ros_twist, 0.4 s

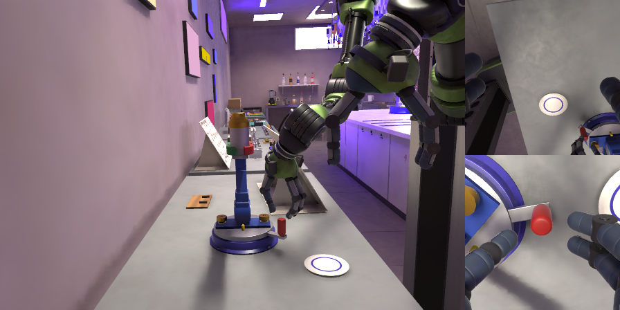R 480 72 112, 0 0 -100, -56 83 0, 42, tips 0 -30 145, 12 29 146, -12 29 147. L 487 461 320, 0 0 -100, 88 -47 0, 99, tips 0 59 145, 12 -57 147, -12 -57 147. Base. Camera 791 873 415, -22 -96 -18, -97 23 -4

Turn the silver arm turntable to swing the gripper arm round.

right_twist: {linear: {x: 0.003, y: -0.001, z: -0.024}, angular: {x: 0.00, y: 0.00, z: 0.00}}
right_gripper: {position: 0.042}
right_thumb: {thumb_x: 0.000, thumb_y: 0.000, thumb_z: 0.000}
right_index: {index_x: 0.000, index_y: 0.000, index_z: 0.000}
right_middle: {middle_x: 0.000, middle_y: 0.000, middle_z: 0.000}
left_twist: {linear: {x: 0.000, y: 0.000, z: 0.000}, angular: {x: 0.00, y: 0.00, z: 0.00}}
left_gripper: {position: 0.099}
left_thumb: {thumb_x: 0.000, thumb_y: 0.000, thumb_z: 0.000}
left_index: {index_x: 0.000, index_y: 0.000, index_z: 0.000}
left_middle: {middle_x: 0.000, middle_y: 0.000, middle_z: 0.000}
cmd_vel: {linear: {x: 0.000, y: 0.000}, angular: {z: 0.000}}
